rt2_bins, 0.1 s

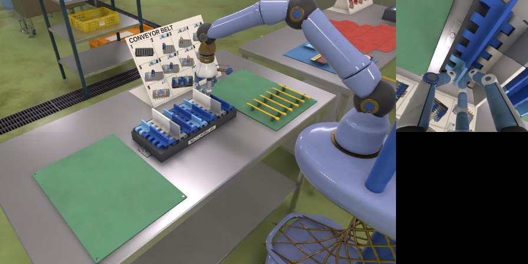R 623 141 69, 3 -3 -100, 0 100 -3, 1, tips 0 -12 145, 5 5 144, -5 5 144. Base. Camera -133 914 725, 56 -54 -62, -69 -72 0

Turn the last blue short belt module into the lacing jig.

0 128 128 128 128 128 128 255 128 123 130 133 131 131 123 131 131 128 128 128
